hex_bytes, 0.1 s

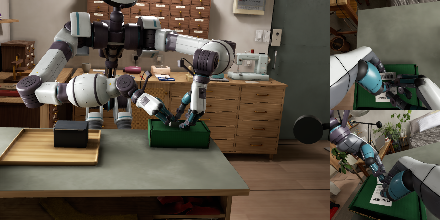R 62 412 1476, 80 59 9, 12 0 -99, 0, tips 21 45 154, 24 71 155, 9 54 93. L 85 397 1437, -47 79 40, -37 -58 73, 12, tips 20 -35 153, 23 -81 154, 9 -54 92. Base. Camera 1361, 1 24 97, 100 -6 0

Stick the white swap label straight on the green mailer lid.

7EF7FC819800800800FF48037FE7F4800800800800800800800800800800800800E4E800800800800800800800800800800800800
